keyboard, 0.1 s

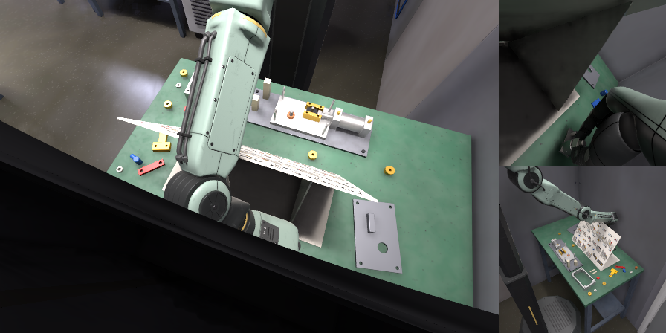R 31 539 41, -9 98 -20, 99 6 -16, 0, tips 20 41 148, 23 69 150, 8 52 78, -13 50 70. Base. Camera 1405, -1 92 40, 100 1 0

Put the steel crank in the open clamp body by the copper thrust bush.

> r2 q1 x1 thumb 0 -1 0 index -1 1 0 ring 0 1 -1
